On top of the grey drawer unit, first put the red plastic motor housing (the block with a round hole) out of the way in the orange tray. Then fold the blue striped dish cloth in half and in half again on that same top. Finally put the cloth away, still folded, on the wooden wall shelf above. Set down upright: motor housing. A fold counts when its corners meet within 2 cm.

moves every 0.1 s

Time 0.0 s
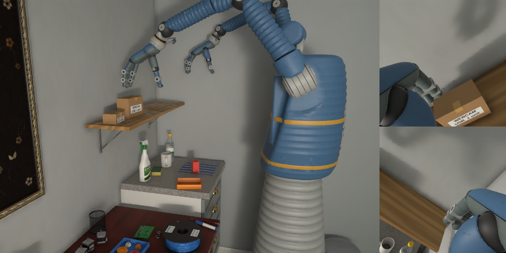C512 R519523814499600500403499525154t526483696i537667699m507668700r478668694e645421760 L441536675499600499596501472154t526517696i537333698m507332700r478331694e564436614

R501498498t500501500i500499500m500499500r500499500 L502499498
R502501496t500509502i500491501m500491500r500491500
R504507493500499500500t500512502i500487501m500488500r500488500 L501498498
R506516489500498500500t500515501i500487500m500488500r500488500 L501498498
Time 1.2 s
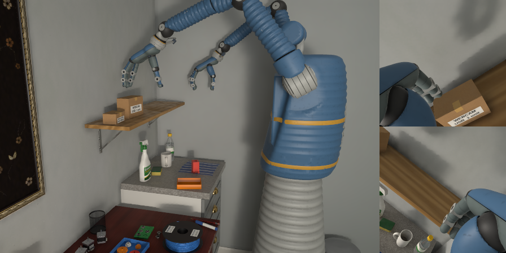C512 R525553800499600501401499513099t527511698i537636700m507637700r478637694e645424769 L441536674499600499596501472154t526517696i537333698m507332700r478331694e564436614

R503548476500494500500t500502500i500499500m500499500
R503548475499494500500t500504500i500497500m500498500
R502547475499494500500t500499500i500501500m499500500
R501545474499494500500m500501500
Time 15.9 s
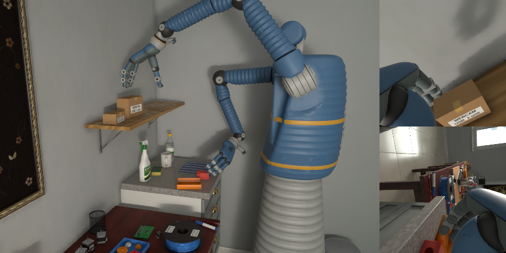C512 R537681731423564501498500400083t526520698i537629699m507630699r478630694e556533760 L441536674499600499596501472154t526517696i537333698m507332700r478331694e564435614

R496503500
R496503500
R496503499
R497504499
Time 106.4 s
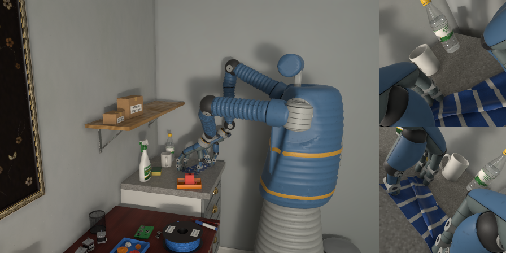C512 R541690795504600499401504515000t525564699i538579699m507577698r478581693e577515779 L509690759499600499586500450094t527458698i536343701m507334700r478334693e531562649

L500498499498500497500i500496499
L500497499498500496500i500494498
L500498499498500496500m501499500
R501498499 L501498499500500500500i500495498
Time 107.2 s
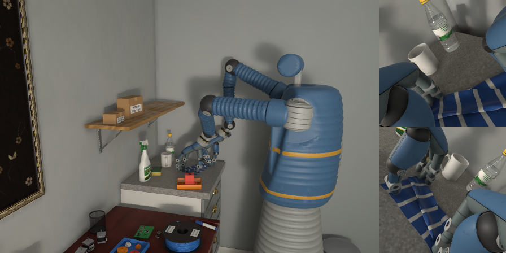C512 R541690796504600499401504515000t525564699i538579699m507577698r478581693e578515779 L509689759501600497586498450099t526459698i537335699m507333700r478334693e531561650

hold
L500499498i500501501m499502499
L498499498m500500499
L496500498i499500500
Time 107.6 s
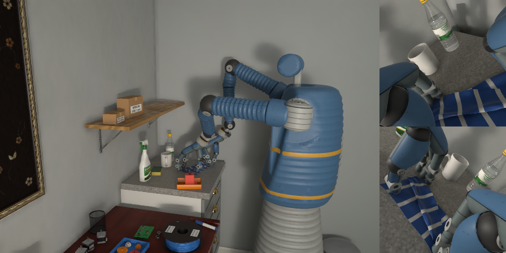C512 R541690796504600499401504515000t525564699i538579699m507577698r478581693e577515779 L509690759501600497586497450097t526459698i537336700m507335699r478334693e531561650

L494501498i500499500m501498501
L492501498
L491501498
L489501498
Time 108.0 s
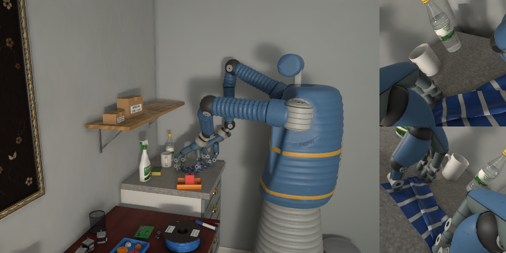C512 R541690795504600499401504515000t525564699i538579699m507577698r478581693e577515779 L506690759501600498586498450098t526459698i537335699m508335700r478334693e531562649

L488501497m499498501
L488501496m498497500
L489501495m497497500
L490501494m497498499
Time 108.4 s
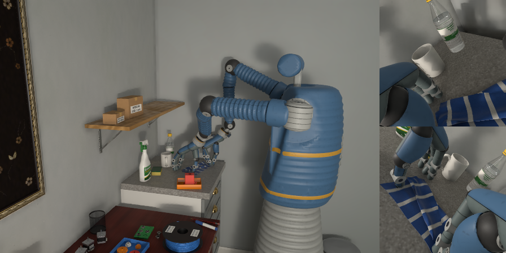C512 R541690795504600499401504515000t525564699i538579699m507577698r478581693e577515779 L501690759500600498586498449100t526459698i537335699m506332700r478334693e530562649

L491500494m497500499
L492500493m499502499
L494500493m501504500
Lm503504500
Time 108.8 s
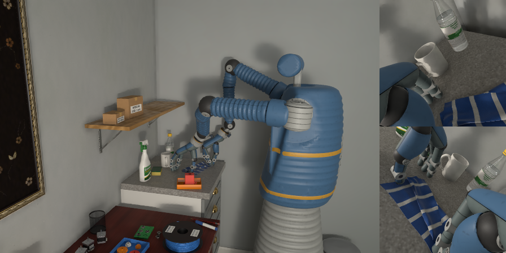C512 R541690795504600499401504515000t525564699i538579699m507577698r478581693e577515779 L498690757501600498586498449099t526459698i537335699m506334699r478334693e529562647

L499499496m504504501
Lm504503502
Lm502504503
Lm500503503
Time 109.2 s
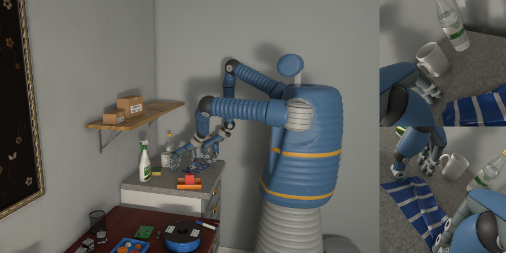C512 R541690795504600499401504515000t525564699i538579699m507577698r478581693e577515779 L497689757500600498587498450097t526459698i537335699m510337701r478334693e529562647

L501498498500500500500t500505500i500502501m497499500r500502500
L501498498t500503500i500512501m498507499r500510500
L502497498499501498500t500504500i500514501r500513500
L502493499498501497500t500504499m500510499r500513500
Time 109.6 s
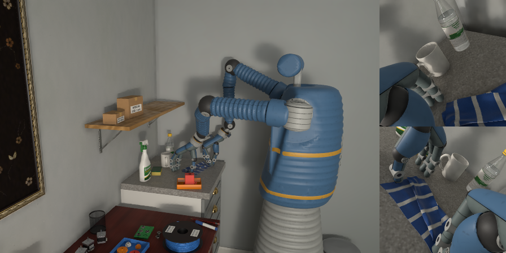C512 R541690796504600499401504515000t525564699i538579699m507577698r478581693e578515779 L498689756501600497586498449091t526463698i537348700m508343700r478346693e529562647

L501489499497502496500i500508499m500511499r500513500
L500487500496502496500t500499500i500510500m500512500r500513500
L499488501496502496500t500509500i500510499m499512500r500513500
L497489503496502496500i500511500m499512500r500513500
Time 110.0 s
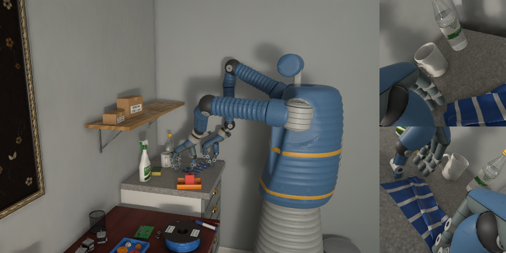C512 R541690796504600499401504515000t525564699i538579699m507577698r478581693e577515779 L498686757506600492585491448084t526469698i537360700m507359699r478363693e529561647

L497490506496502496500i500512500m500512500r500512500
L496490508496503496500t500506500i500513500m500512500r500512500
L496492508496503496500i500512500m500512500r500512500
L498495508496503497500i500512500m500512500r500512500
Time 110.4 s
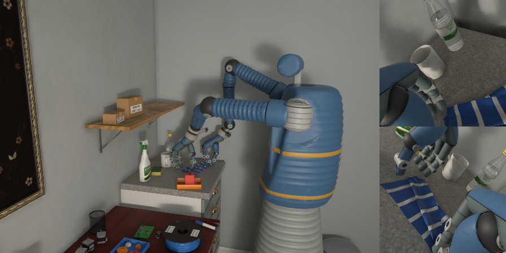C512 R541690796504600499401504515000t525564699i538579699m507577698r478581693e577515779 L496683759511599487583484446077t526476698i537374700m507373700r478377693e531564650

L498497506497502497500t501502500i500512500m500512500r500511500
L500501505i500505500m500512500r500504500
L502506502t501492500i500502500m500500499
L503509500500500501500t500496500i500504500m500503500r500501500
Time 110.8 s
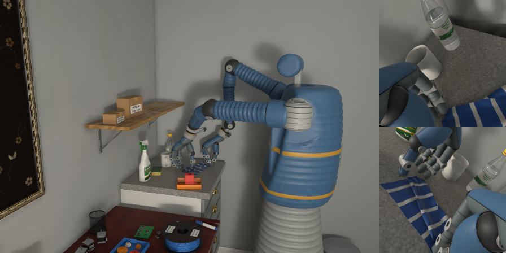C512 R541690796504600499401504515000t525564699i538579699m507577698r478581693e577515779 L496685761514598483581479445064t527474698i537384700m507384699r478385693e534568654

L504510500t500489500m500503500
L503506500t500495499i500503499m500501500
L502503500t501484498i500507498m500503499
Lt500496500i500500501m500501500
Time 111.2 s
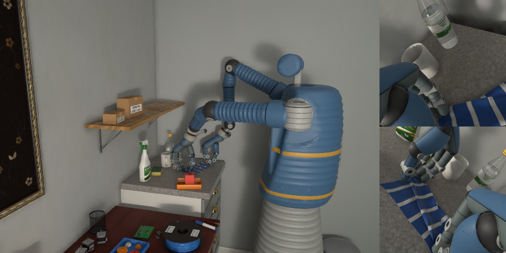C512 R541690796504600499401504515000t525564699i538579699m507577698r478581693e577515779 L496687762514598483581479445046t527462697i537392698m507388699r479387693e535570655

L501498498t499498501i500498501
Lt499498500i500500501m500501500r499506500
Lt499501501i500499500m500500501r499502500
L501498498t500500501r500499500
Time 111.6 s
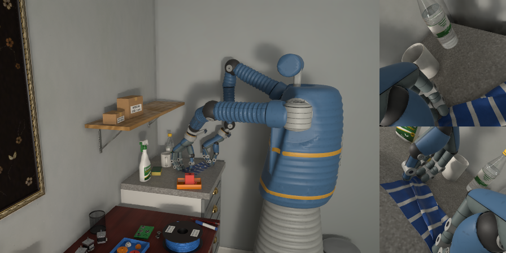C512 R541690796504600499401504515000t525564699i538579699m507577698r478581693e577515779 L497687762514598483581479445048t526462698i537389700m507388700r478390693e535570655

R501500498 L501500498
L502501498
R501501498 L502501498
L502501498
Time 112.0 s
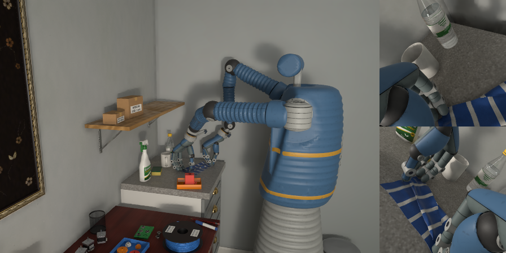C512 R541690795504600499401504515000t525564699i538579699m507577698r478581693e577515779 L497688762513598483581479445048t526462699i537389700m507388700r478388693e535570655

Lt500500499
hold
R501500499
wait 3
L500500497i500498500
L499500497
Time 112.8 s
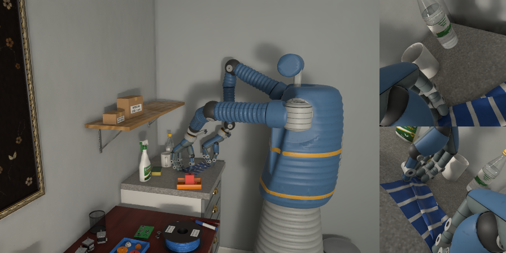C512 R541690796504600499401504515000t525564699i538579699m507577698r478581693e578515779 L496688762513598484581480445048t527462698i537389699m507388700r478388693e535570655

L496500498
L495500498
L493500498i500497501
L493500497
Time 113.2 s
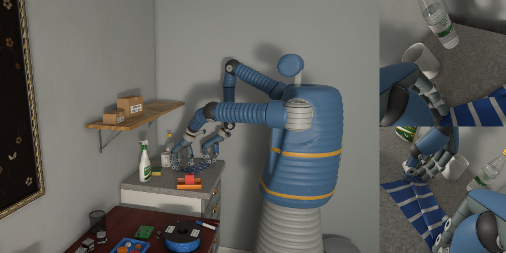C512 R541690796504600499401504515000t525564699i538579699m507577698r478581693e578515779 L494688762514598483581479445047t527462698i537390699m507388700r478388693e536571656

L492500497i500496501
L492500496i500495501
L492501496
L493501496
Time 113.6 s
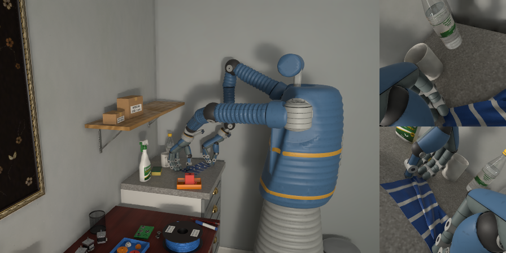C512 R541690796504600499401504515000t525565698i538579699m507577698r478581693e578515779 L491688762514598484581479445047t527462698i537390699m507388700r478388693e536572656

Li500494501
Li500493502
hold
Li500492502
hold
